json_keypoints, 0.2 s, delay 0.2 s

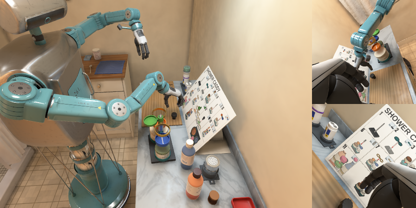R 567 85 114, 0 -1 -100, 99 16 0, 48, tips 15 16 124, 21 78 125, 4 78 125. L 403 299 322, 0 0 -100, -50 87 1, 37, tips 15 -21 125, 21 -73 126, 4 -73 126. Base. Camera 448 -692 787, 2 76 -65, 100 -5 -3
{"right": {"points": [567.0, 85.8, 234.4, 533.3, 79.8, 114.6, 600.0, 90.7, 114.3], "thumb": [15.1, 15.5, 124.4], "index": [21.1, 78.1, 125.3], "middle": [3.8, 78.2, 125.3]}, "left": {"points": [403.4, 298.7, 441.7, 388.7, 324.1, 321.9, 417.2, 274.5, 321.6], "thumb": [15.1, -20.6, 124.6], "index": [21.0, -72.8, 126.1], "middle": [3.7, -72.8, 125.7]}, "base": [0.0, 0.0, 0.000]}

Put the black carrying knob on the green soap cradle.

{"right": {"points": [575.0, 83.8, 200.4, 541.3, 81.4, 80.5, 608.5, 86.9, 80.4], "thumb": [14.6, 15.7, 124.2], "index": [20.9, 78.3, 125.0], "middle": [3.8, 78.1, 125.3]}, "left": {"points": [403.3, 298.6, 441.7, 388.5, 323.9, 321.9, 417.1, 274.3, 321.6], "thumb": [15.3, -20.2, 124.6], "index": [21.0, -72.9, 126.1], "middle": [3.7, -72.9, 125.7]}, "base": [-0.1, 0.1, 0.000]}
